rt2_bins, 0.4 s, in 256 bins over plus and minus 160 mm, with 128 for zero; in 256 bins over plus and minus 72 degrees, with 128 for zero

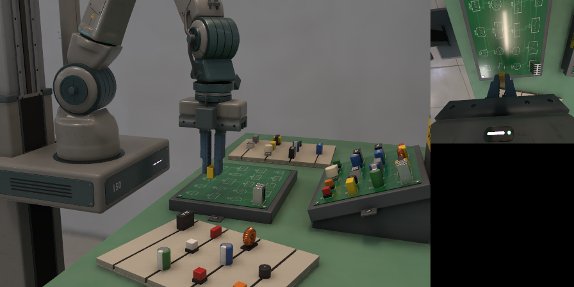R 427 -163 82, 0 0 -100, 100 0 0, 11. Camera 699 -937 327, -32 92 -24, 94 33 1

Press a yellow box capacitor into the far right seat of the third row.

0 128 134 115 128 128 128 254
